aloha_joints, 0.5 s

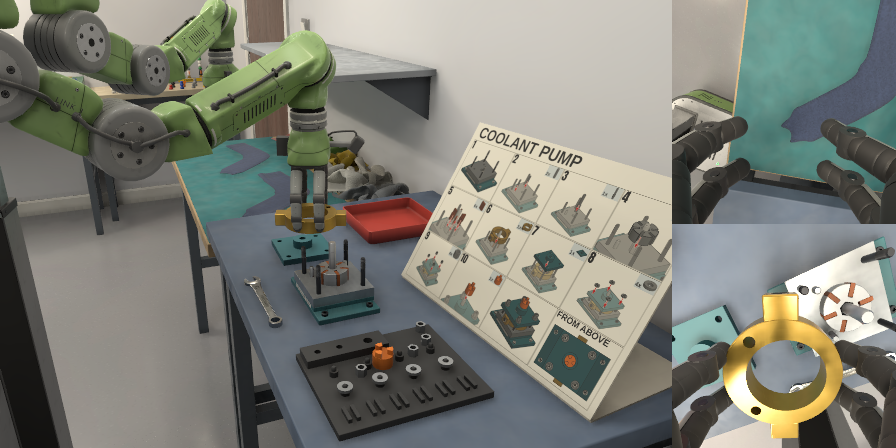R joints -30 -4 47 67 124 143 -106, 453 21 125, -1 1 -100, -17 -98 -1, 75, tips 19 -46 146, 18 45 147, -18 45 146, -18 -46 146. L joints 59 -12 68 57 121 147 -96, 296 561 170, 0 0 -100, 92 39 0, 55, tips 19 35 146, 18 -36 146, -18 -35 147, -18 35 146. Torso joints 843. Base. Camera 369 -899 481, 13 92 -38, 99 -14 -1
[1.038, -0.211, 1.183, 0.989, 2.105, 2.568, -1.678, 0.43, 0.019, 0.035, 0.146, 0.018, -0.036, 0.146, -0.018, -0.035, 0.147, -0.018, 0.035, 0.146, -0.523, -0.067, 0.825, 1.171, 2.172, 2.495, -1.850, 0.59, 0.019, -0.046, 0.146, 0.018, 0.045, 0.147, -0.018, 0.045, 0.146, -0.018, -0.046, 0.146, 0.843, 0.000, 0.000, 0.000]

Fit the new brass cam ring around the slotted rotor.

[1.039, -0.208, 1.179, 0.989, 2.108, 2.565, -1.677, 0.43, 0.019, 0.035, 0.146, 0.018, -0.036, 0.146, -0.018, -0.035, 0.147, -0.018, 0.035, 0.146, -0.346, -0.120, 0.868, 1.110, 2.250, 2.366, -2.321, 0.48, 0.018, -0.014, 0.139, 0.018, -0.003, 0.132, -0.018, -0.004, 0.131, -0.018, 0.003, 0.132, 0.844, 0.000, 0.000, 0.000]
